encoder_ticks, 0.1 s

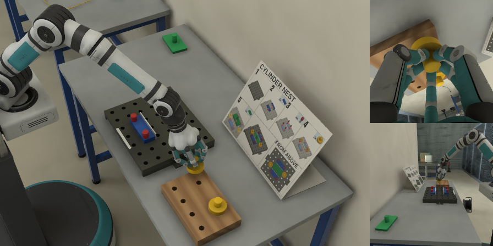R joints 53 35 90 0 33 23, 471 -545 119, 22 -29 -93, 19 -92 34, 23, tips 0 -19 146, 18 -6 146, 12 16 147, -11 15 147, -18 -6 146. Torso joints 673. Base. Camera -126 -1419 1372, 38 59 -71, 84 -54 0
2651,2451,3070,2051,2425,2313,23,0,-19,146,18,-6,146,12,16,147,-11,15,147,-18,-6,146,673,0,0,2048

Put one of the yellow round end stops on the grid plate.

2614,2401,3145,2056,2414,2307,8,0,-4,138,-1,0,134,-3,-3,133,3,-4,133,3,1,134,673,0,0,2048
